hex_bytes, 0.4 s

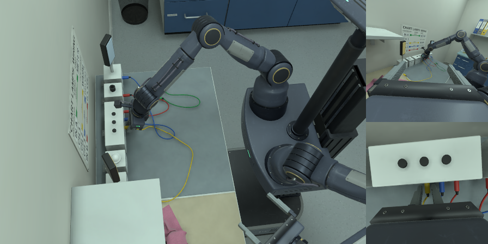R -166 1307 709, -36 93 -4, -13 0 99, 23. L 251 1014 283, -68 7 73, 72 -12 68, 110. Base. Camera 1348, 4 87 49, 100 -4 0

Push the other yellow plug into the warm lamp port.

8048027FC800800800B4F8008027FC8008008000007FB800800
